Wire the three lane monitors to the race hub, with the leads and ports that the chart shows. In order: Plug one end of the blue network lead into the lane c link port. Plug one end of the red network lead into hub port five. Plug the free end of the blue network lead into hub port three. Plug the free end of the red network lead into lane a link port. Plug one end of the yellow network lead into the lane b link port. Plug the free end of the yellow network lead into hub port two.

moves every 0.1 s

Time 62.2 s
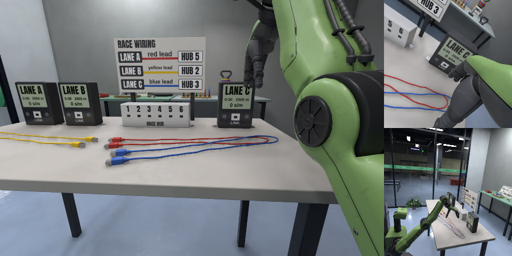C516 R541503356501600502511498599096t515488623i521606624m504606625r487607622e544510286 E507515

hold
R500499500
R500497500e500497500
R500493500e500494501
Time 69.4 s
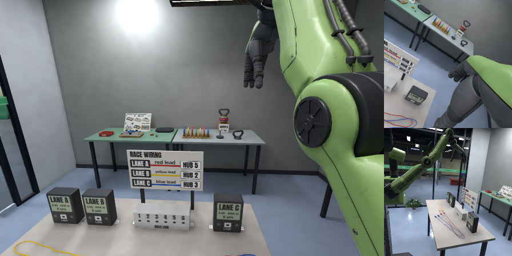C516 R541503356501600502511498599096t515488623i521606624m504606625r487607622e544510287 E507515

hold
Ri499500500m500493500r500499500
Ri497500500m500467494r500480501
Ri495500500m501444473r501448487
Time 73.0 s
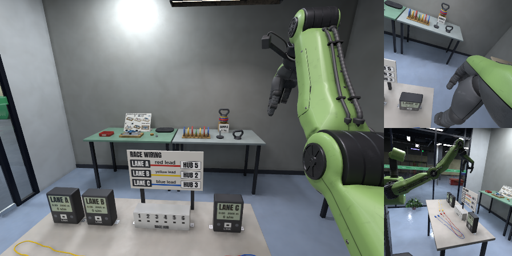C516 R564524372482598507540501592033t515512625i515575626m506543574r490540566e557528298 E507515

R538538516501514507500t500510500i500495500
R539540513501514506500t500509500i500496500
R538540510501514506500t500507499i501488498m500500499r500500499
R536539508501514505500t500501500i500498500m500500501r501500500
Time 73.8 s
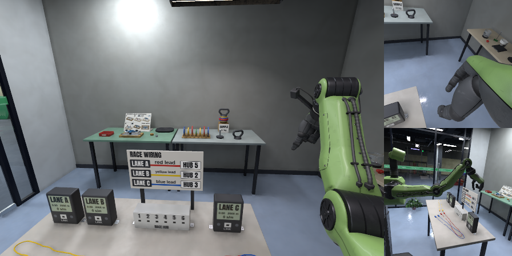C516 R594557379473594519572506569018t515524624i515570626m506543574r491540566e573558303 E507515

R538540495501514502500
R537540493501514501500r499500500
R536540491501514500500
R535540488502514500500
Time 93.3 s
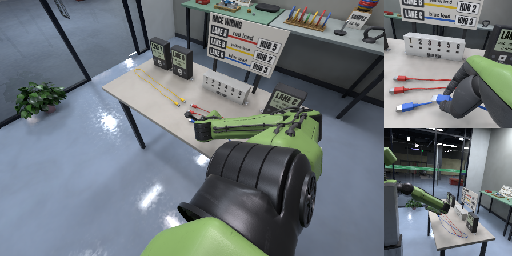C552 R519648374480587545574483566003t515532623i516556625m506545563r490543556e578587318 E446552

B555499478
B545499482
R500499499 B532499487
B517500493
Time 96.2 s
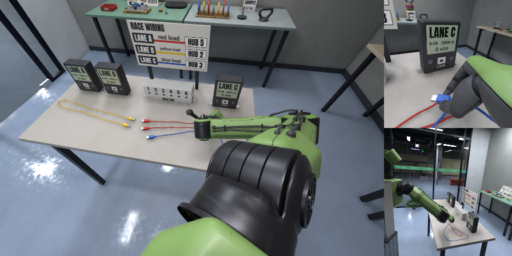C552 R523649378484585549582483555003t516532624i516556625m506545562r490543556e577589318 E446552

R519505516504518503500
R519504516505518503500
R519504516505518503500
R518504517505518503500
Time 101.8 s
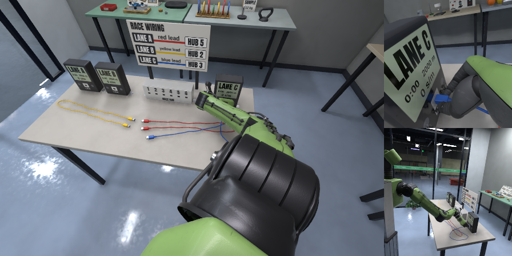C552 R547655411514573567598500479007t517529624i516558626m506545562r490543556e554603324 E446552

Rt500496500i500504500
Rt499491500i499513500m500499505r500498504
Rt499494500m500499504r500498506
Rt499497500m500499508r501497507
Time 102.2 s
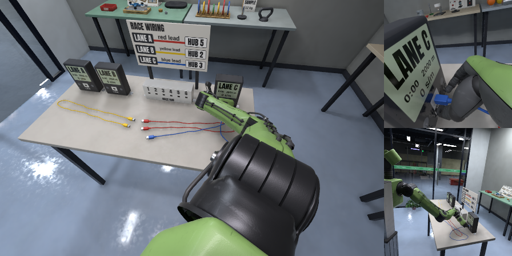C552 R547655411514573567598500479020t516522624i515570626m506544566r490541560e554603324 E446552

Rm500500504r500499506
Rt499501500r500500504
Rm500500502
Rm500500502
Rm500500502r500500501
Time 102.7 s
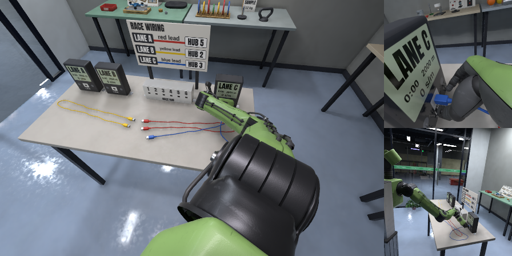C552 R547655411514573566598500479020t515523624i515572626m506543571r490540565e554603324 E446552

R499499499m500500502
R499496495500500499500m500500502
R498494490501500498500m500500502
R497492486501499497500
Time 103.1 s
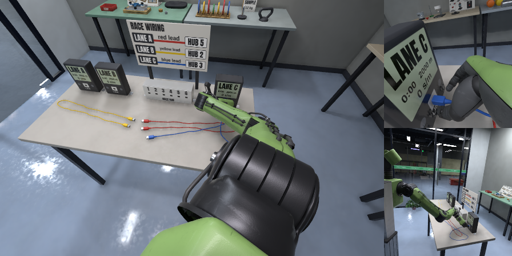C552 R547654408516572567598499479020t515523624i515572626m507543573r490540566e555602324 E446552

R497491485500498496500
R498488484498493493500
R499487484497488491500
R500487484496486489500
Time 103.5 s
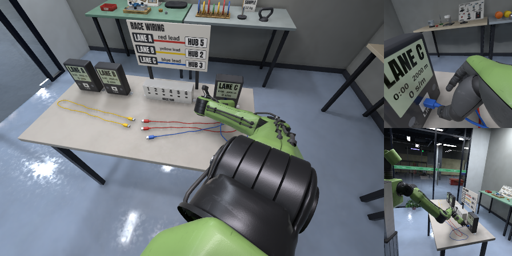C552 R546649402515572567599488491020t515523624i515572626m507543574r490540566e562600322 E446552

R501489484495486489500
R501490484495486488500
R502491484494486488500
R504493484494487488500
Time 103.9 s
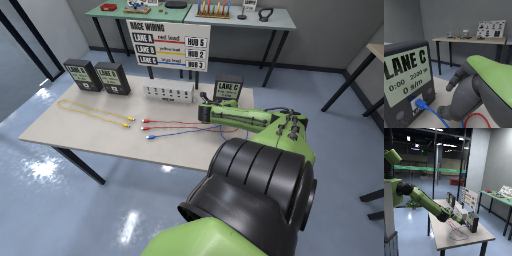C552 R547644396515575565595471512020t515523624i515572626m507543574r490540566e571592321 E446552

R505494484494488487500
R506494485493488487500
R506495485493489487500
R506496485493489486500
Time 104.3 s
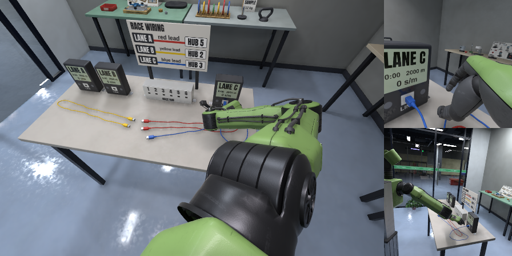C552 R550642389518577561584456530020t515523624i515572626m507543574r490540566e577583322 E446552

R506497485493490487500
R504498491495494492500
R501500496498498497500
hold
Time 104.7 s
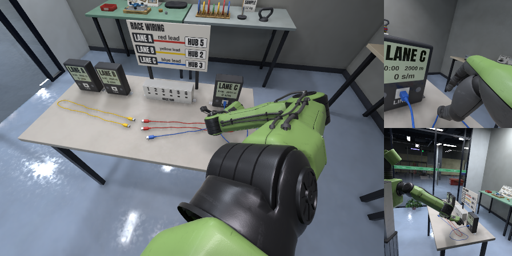C552 R552641386522578558577449539020t515523624i515572626m507543574r490540566e578577324 E446552

R500500500
B499500500
B491500500
B476500500
B460500500
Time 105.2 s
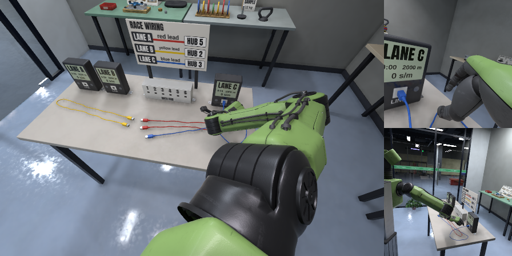C552 R552642386522578558577449539020t515523624i515572626m507543574r490540566e580577322 E446552

B449500500
B445500500
B447500500
B457500500
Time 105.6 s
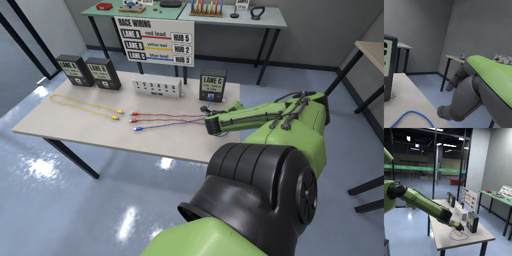C552 R552641386522578558577450539020t515523624i515572626m507543574r490540566e578577324 E446552

B472500500
B490500502
B505500507
B517500517
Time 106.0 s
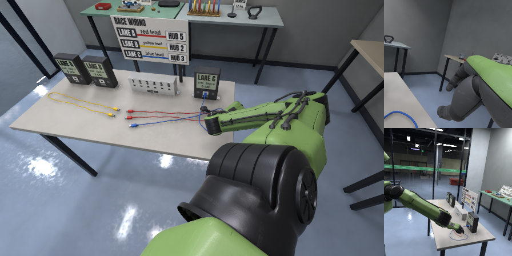C552 R551641386521578558577450539020t515523624i515572626m507543574r490540566e577577324 E446552

B527501529
R498500501 B537501540
B546502549
R497500501 B554503557
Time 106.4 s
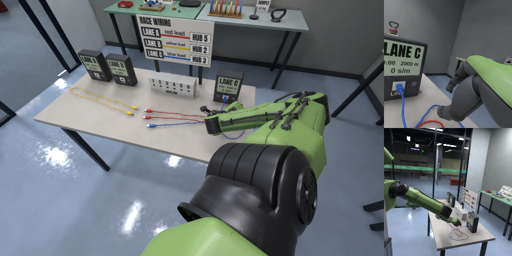C552 R551641386521578558577450539020t515523624i515572626m507543574r490540566e577577324 E446552

B560504565
B565504569
R498499499 B569504572
B571505575
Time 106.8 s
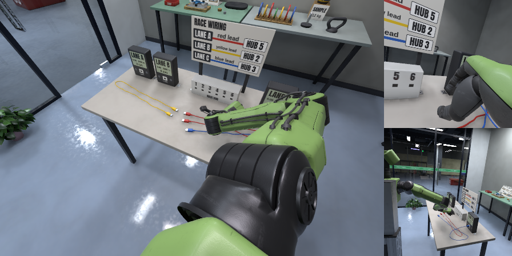C552 R551641386522579558577450539020t515523624i515572626m507543574r490540566e578577323 E446552

B571505577
B571505576
B569505572
B565504569
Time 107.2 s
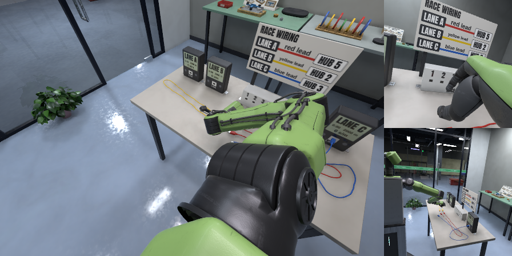C552 R551641386522579558577450539020t515523624i515572626m507543574r490540566e578577323 E446552

B559504562
B552503554
B543503546
R502499498 B534502536
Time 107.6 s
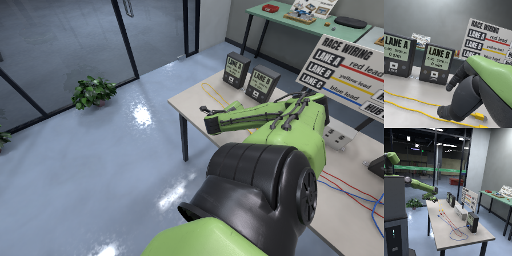C552 R552641386522579558577450539020t515523624i515572626m507543574r490540566e579577323 E446552

B525501525
B515501513
R503500499 B506501504
B505501495
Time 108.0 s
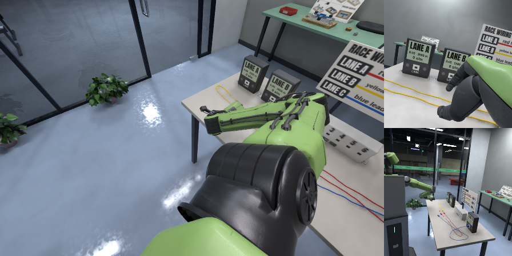C552 R552641386522578558577449539020t515523624i515572626m507543574r490540566e579577323 E446552

B511501485
R499500500 B520500473
R498501501 B527500460
B533499450
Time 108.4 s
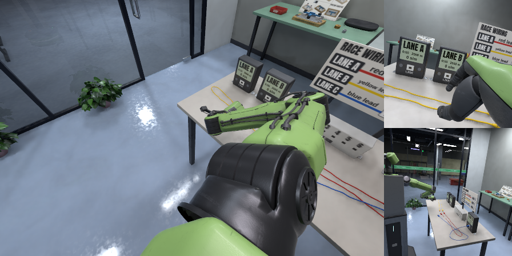C552 R552641386522578558577449539020t515523624i515572626m507543574r490540566e578577324 E446552

B539498440
B545498431
R500500500 B550497426
B554496419
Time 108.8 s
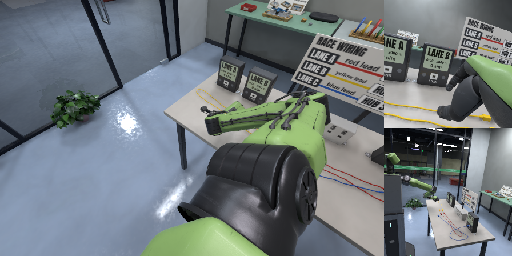C552 R552641386522578558577449539020t515523624i515572626m507543574r490540566e578577324 E446552

R500501500500501500500 B557495414
B559495413
B560495413
R500500501 B561494412
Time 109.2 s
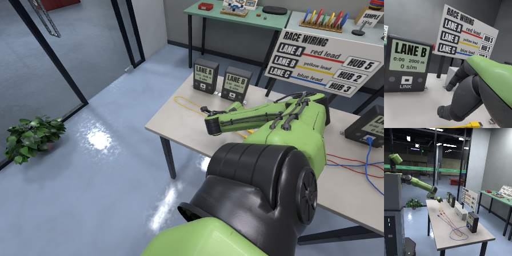C552 R552642386522578558577450538020t515523624i515572626m507543574r490540566e578577323 E446552

B560494413
B559494417
B556495423
B552495428
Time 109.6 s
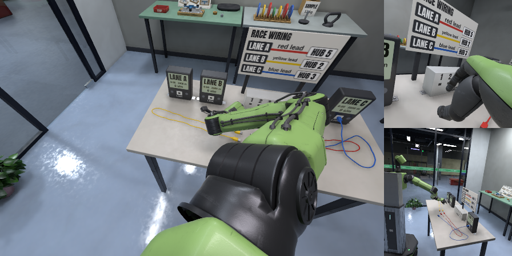C552 R552642386522578558577450538020t515523624i515572626m507543574r490540566e578577323 E446552

R500499500 B548496434
B543496442
B537497451
B531498459
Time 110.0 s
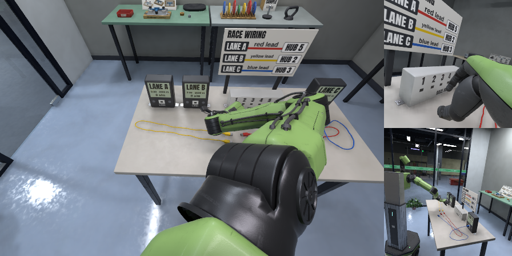C552 R552642386522578558577449538020t515523624i515572626m507543574r490540566e579577323 E446552

R500499499 B524498469
B517498478
R500499499500499500500 B509499488
R500499499
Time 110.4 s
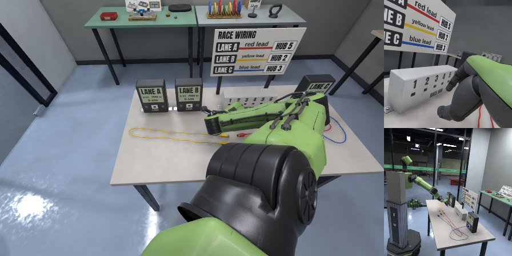C552 R552642386522578558577449539020t515523624i515572626m507543574r490540566e579577323 E446552

hold
hold
R500500500
hold
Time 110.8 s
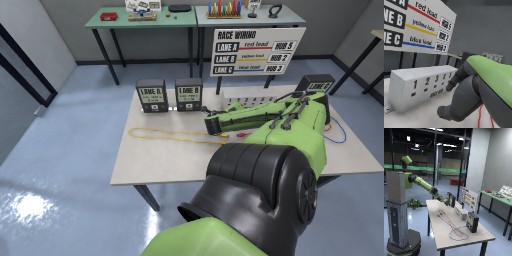C552 R552641386522578558577449539020t515523624i515572626m507543574r490540566e578577324 E446552

hold
hold
hold
hold
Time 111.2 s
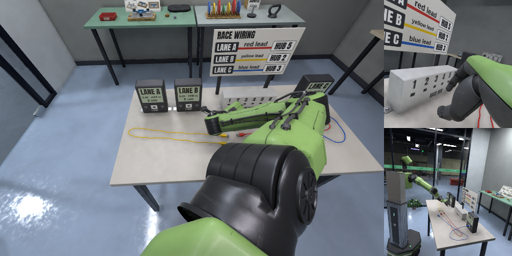C552 R552641386522578558577450539020t515523624i515572626m507543574r490540566e578577324 E446552

hold
R500498500
R500493500e500493500
R500484500e500485500
R500476500e500477500
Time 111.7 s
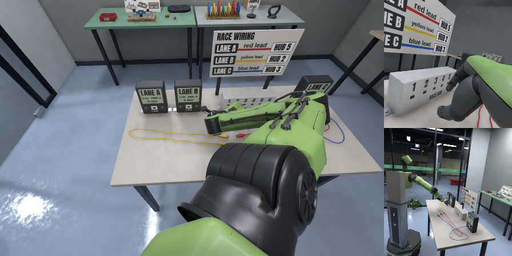C552 R552641386522578558577449539020t515523624i515572626m507543574r490540566e578577323 E446552

R500471499e500474501
R500470499e499474502
R501473500e500475501
R501475500e500476501
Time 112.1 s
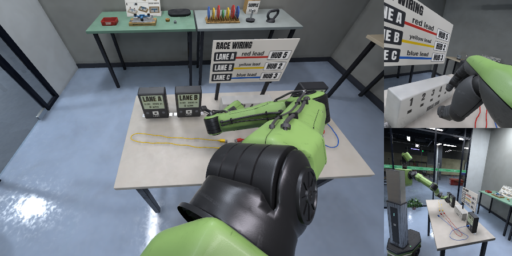C552 R552640386523578559577448538020t515523624i515572626m507543574r490540566e578576324 E446552

R501476500e500477500
R500479500e500478499
R501487500e501484498
hold
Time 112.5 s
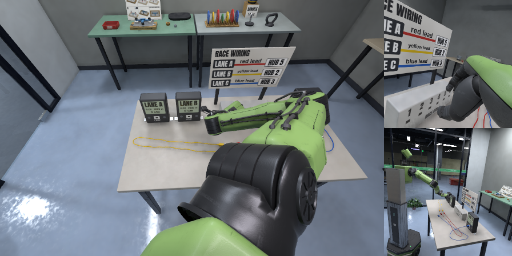C552 R552641386522578558577449539020t515523624i515572626m507543574r490540566e578577324 E446552

R500500499
R499500500
hold
hold
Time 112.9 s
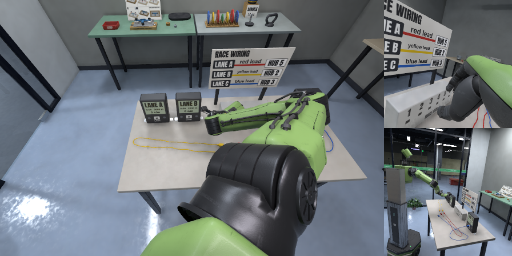C552 R552641386522578558577450539020t515523624i515572626m507543574r490540566e578577323 E446552

R493511499496494503500
R486524498491489506500
R482530495488486507500
R481529493489485507500
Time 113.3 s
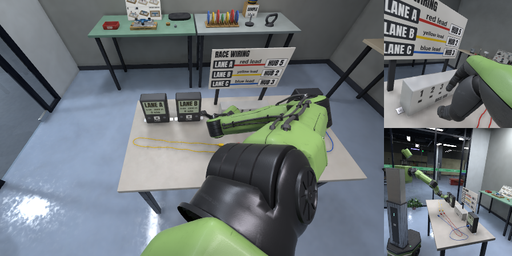C552 R546651385508586550573461556020t515523624i515572626m507543574r490540566e579578322 E446552

R480527492489485507500
R479525491490485507500
R479524489490485508500
R480522488490485508500
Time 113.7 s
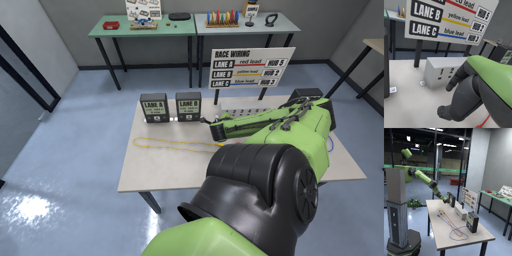C552 R536662380489592537562477575020t515523624i515572626m507543574r490540566e581579320 E446552

R480520487491484507500
R480519487491484507500
R480518485491484508500
R481517484492484508500
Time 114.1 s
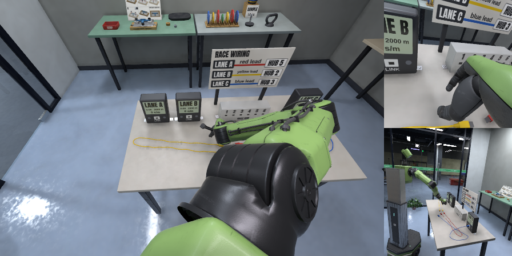C552 R527670374473594521544493589020t515523624i515572626m507543574r490540566e582579318 E446552

R481514482492484508500
R482512482493484508500
R483509482493483508500
R486508483493483508500
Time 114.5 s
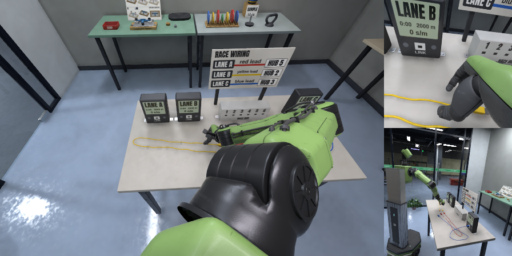C552 R519675366460592503522507597020t515523624i515572626m507543574r490540566e583579317 E446552

R489507484494483507500
R491506486495483507500
R495505489495483508500
R500504492495484508500
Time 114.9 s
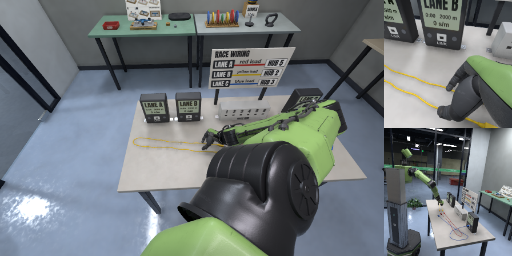C552 R515677360452587485497516599020t515523624i515572626m507543574r490540566e584578317 E446552

R507503499497486507500
R515502507498488506500
R527502518499492505500
R537502526500496504500
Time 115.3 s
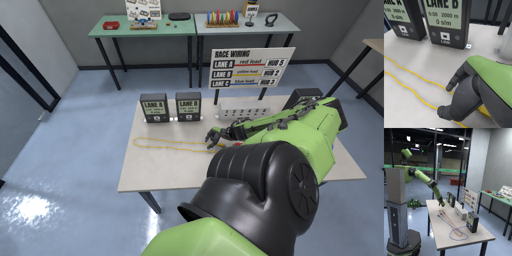C552 R523678364448582475481517597020t515523624i515572626m507543574r490540566e584577318 E446552

R544502529501500503500
R547502527501503503500
R549503523502506504500
R550504519502508504500
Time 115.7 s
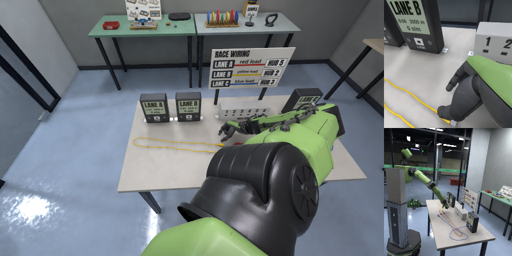C552 R542679375443580479485515598020t515523624i515572626m507543574r490540566e584580316 E446552

R551504513502508505500
R551504507502508505500
R549504499502507505500
R546503493503505505500
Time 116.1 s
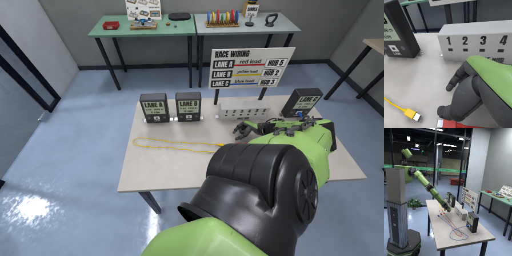C552 R562680377436576487494512599020t515523624i515572626m507543574r490540566e583588311 E446552

R542500488505502505500
R536497485506500504500
R531491487507498502500
R525487489508496501500
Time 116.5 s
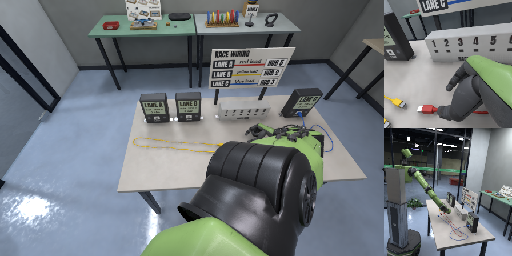C552 R577678373432573494493502600020t515523624i515572626m507543574r490540566e580596308 E446552

R514490494506497500500
hold
R500499500
hold
R499500500
R490503499500497500500
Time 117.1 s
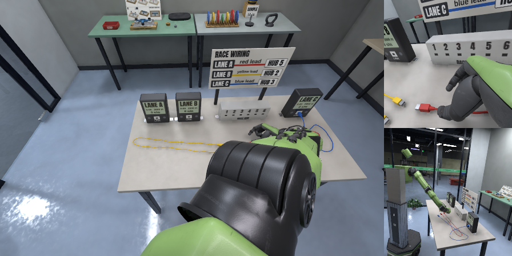C552 R579676372432573495491499600020t515523624i515572626m507543574r490540566e578598309 E446552

R481506498500495501500
R474510498500495501500
R473513498500496500500
R477516498500498498500
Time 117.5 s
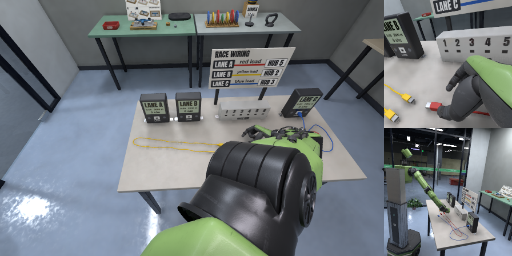C552 R570680371432573491485498599020t515523624i515572626m507543574r490540566e579597307 E446552

R484516498500500497500
R491515498501501496500
R495512499501501495500
R497510499501500495500
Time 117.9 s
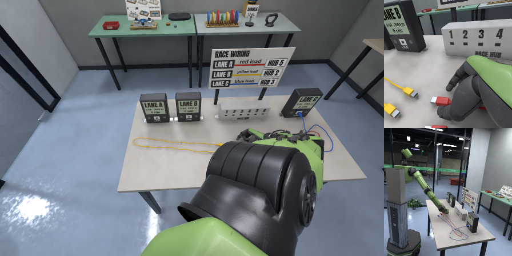C552 R565686370436576492485498599020t515523624i515572626m507543574r490540566e580598305 E446552

R497508499501500496500
R498505500501500497500
hold
R500501500
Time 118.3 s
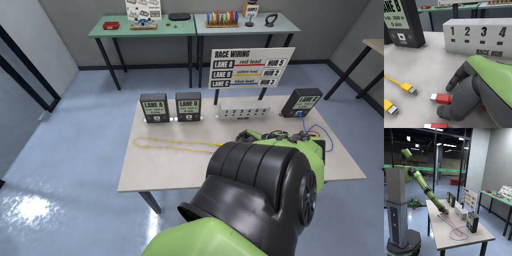C552 R565688371440579492485498599020t516522624i515571626m507543574r490540566e580598305 E446552

hold
Rt499504500i500494500
Rt499505500
Ri500493500
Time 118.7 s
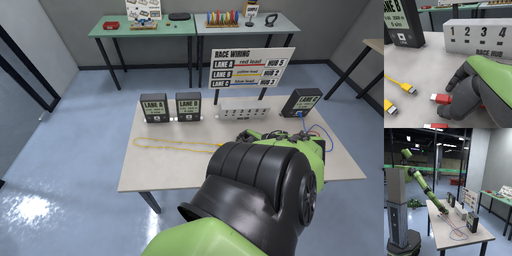C552 R565688371440579492485498599016t516525625i515568626m507543574r490540566e580598305 E446552

Rt499505500i500492500
Rt499505500i500493500
Rt499505500i500492499
Rt499505500i501491499
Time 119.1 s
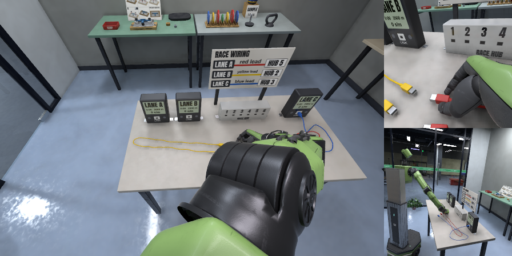C552 R565688371439579493485498599008t516530625i516561626m507543574r490540566e580598305 E446552

Rt499505500i501492500
Rt499501499i501498499
Rt499506498i501494497r500500499
Rt500511496i502490495m500500497r500500497
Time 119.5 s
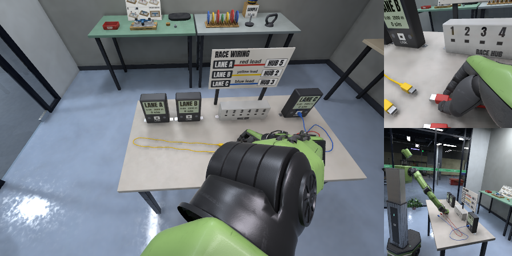C552 R565688370440579492485498599005t517531625i516557626m507543574r490540566e580598305 E446552

Rt500514496i502487495
Ri502488496m500500497r500500497
Rm500500497r500500497
Rm500500497
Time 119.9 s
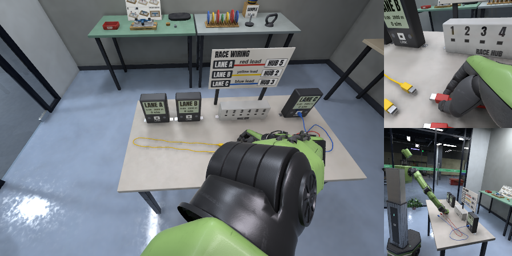C552 R565688370440579492485498599003t517532624i517557625m507543570r490540562e580598305 E446552

Rm500500497r500500497
hold
Rm500500497r500501497
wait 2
R500494501499499501500t501520493i503481492m500501498r500501499
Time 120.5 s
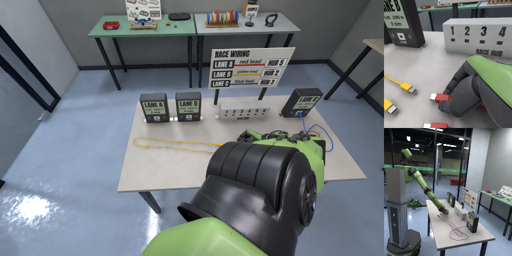C552 R565688370439579492485498599003t517532624i517557625m507543565r490541558e580598305 E446552

R500488501497497501500t502528489i504475488r500501499
R498481501495495501500t502524491i502477489m500501498
R495478500493493500500t502516495i499483493m500501498r500501498
R489475500491492499500t504513496i501486495
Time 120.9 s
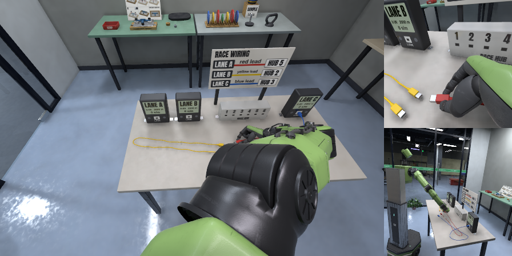C552 R563681370440578481477506597003t515533624i517557626m507545563r490543556e584591308 E446552

R483476499490492499500t504516495i501484494r500501499
R481481498490493499500t504519494i503482493
R482486497492495499500t503521492i503479490
R489492498495497500500t503524491i504476489
